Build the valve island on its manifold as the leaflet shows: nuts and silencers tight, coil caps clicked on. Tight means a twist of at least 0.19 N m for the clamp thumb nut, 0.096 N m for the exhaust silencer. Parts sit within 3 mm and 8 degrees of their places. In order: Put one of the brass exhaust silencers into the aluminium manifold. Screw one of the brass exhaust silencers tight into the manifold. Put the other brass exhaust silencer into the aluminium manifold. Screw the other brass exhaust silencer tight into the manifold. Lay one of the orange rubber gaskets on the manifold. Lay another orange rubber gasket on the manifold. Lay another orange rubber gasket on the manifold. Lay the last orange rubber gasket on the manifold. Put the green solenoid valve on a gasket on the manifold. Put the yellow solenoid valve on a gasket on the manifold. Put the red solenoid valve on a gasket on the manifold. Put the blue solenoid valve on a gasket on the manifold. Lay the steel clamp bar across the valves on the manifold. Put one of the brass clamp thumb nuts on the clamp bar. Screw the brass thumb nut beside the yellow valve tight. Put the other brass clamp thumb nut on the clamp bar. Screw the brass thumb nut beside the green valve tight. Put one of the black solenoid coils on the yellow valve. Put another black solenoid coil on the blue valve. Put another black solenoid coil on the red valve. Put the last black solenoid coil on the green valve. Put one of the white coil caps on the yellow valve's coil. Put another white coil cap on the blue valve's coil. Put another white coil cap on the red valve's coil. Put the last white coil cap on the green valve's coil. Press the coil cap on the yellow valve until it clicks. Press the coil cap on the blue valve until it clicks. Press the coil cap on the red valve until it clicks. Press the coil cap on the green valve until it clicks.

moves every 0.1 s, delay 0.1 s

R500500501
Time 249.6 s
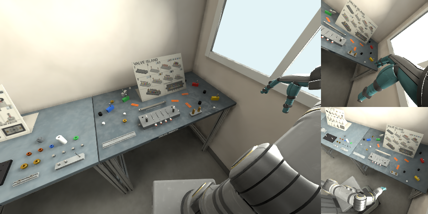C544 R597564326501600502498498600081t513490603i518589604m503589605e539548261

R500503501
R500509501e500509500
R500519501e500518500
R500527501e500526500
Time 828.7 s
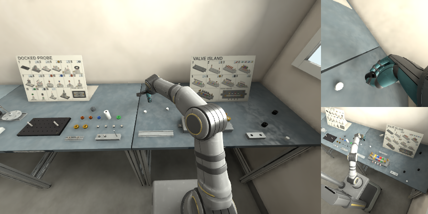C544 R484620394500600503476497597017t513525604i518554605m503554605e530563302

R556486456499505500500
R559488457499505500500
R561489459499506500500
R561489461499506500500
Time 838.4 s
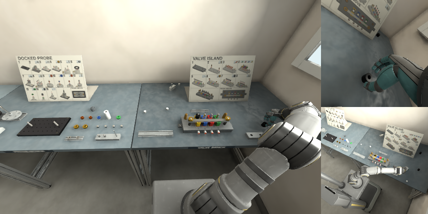C544 R650629353502600502548498588039t513514604i517565605m504566605e576566285

R500510500
hold
hold
hold
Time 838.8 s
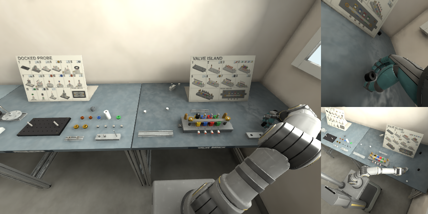C544 R650632353502600502548498587039t513514604i517566605m504566605e576566285

Rt500503501i500498501m500497500
Rt500505501i500496501m500495500
Rt500505500i500495500m500495500
Rt500506500i500495500m500495500
Rt500506500i500494500m500495500
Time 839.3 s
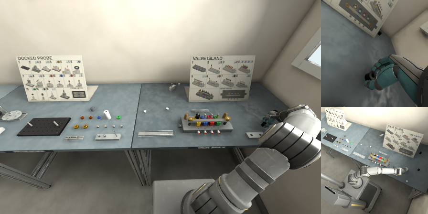C544 R650633353502600502548498587031t513518605i517562605m504561605e577566285

Rm500495500
Rt500505500i500494500m500495500
Rt500505500i500494500m500495500
Rt500506500i500494500m500495500
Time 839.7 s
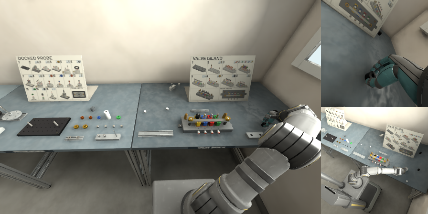C544 R650633353502600502548498587020t513523605i517556606m504555605e577566285

Rt500503499i500498499m500499499
Rt500508497i500496498m500499498
Rt500512496i500494497m500497498
Rt501512496i500493498
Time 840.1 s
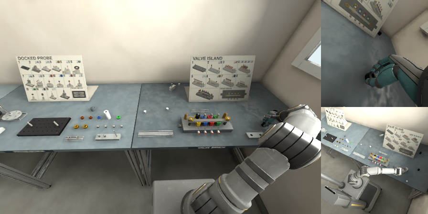C544 R650633353502600502548498588018t513524605i518554605m503555605e577566285

hold
Rm500496499
hold
hold
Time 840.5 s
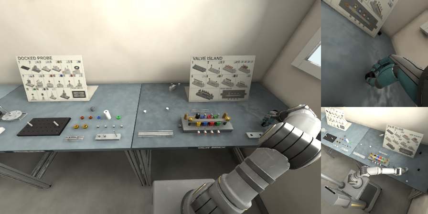C544 R650633353502600502548498587016t513526604i518554605m503555605e577566285

R497494501
R493487503
R483478509
R472472515
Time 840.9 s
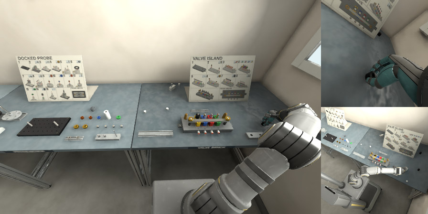C544 R649630354502600502548498588016t513526604i518554605m503555605e576566285

R460468520
R451467522
R443472524
R437480525
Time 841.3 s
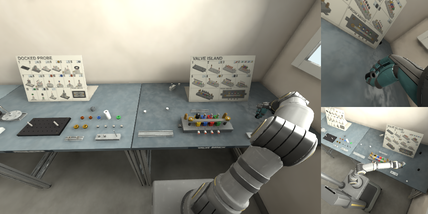C544 R633619361502600502548497587016t513526604i518554605m503555605e565558285

R434487523499499501500
R433491521
R432493517499498500500
R431494515500498500500
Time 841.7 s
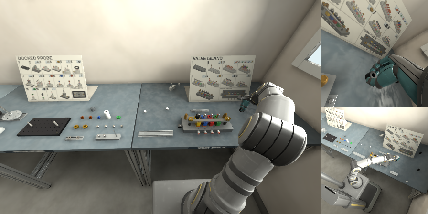C544 R614616368501600501548498588016t513526604i518554605m503555605e556554283

R431495512500497500500
R431495509
R431495506500497500500
R430495504500496501500t500509498i499493498m501495498
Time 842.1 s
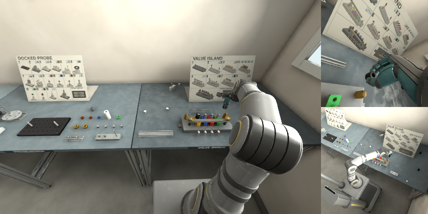C544 R591614372502600502545498589016t513526604i518554605m503555605e547551279

R430495501500496501500
R429495499500495501500
R429494496500495500500
R430494494499495500500
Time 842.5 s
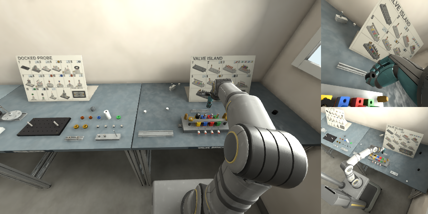C544 R567612373501600502541498591017t513525605i518553605m504554605e541549273

R430494491499494500500
R431495489499494500500
R431494486500493501500
R432493484500493501500
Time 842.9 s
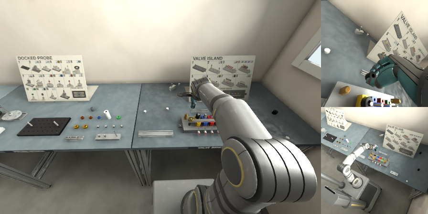C544 R543610370502600502535498594017t513525605i518553605m504554605e538548267

R433493482500492501500
R434494480500492500500
R435496479500492500500
R435496478499491500500
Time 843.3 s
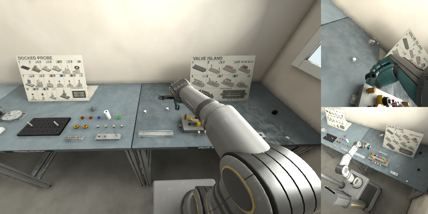C544 R521608364502600502527497596017t513525605i518553605m504554605e536548263

R435496477499491501500
R435496475499491501500
R435497473500490500500
R435498472500490500500
